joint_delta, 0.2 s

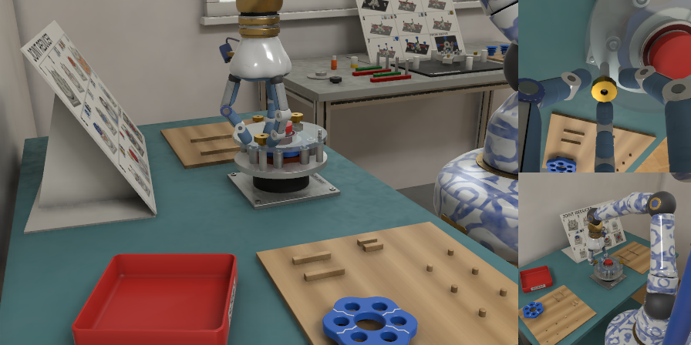R joints 55 29 55 102 -26 62 -158, 491 -101 113, 0 0 -100, -97 23 0, 31, tips 0 -23 147, 21 12 146, -21 12 146. Torso joints 461. Base. Camera 758 666 361, -30 -88 -36, -94 33 -3

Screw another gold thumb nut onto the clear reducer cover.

R500500500500500500501492t500505500i497498500m503498500
